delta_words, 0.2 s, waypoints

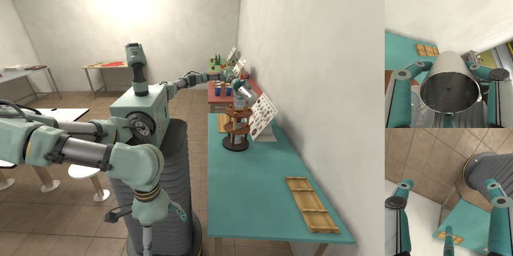R -117 491 293, 0 100 0, 7 0 100, 142, tips 0 -82 147, 71 41 147, -71 41 147. L 339 425 1144, 40 29 -87, 12 -96 -26, 70, tips 0 43 146, 37 -22 146, -37 -22 146. Base. Camera 867, -2 50 86, 100 4 0

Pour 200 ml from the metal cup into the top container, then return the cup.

R right 0m500500500 L near 1 tipaway 2 tipleft 1 close 15t500474493i466520486m534520486 B500500500
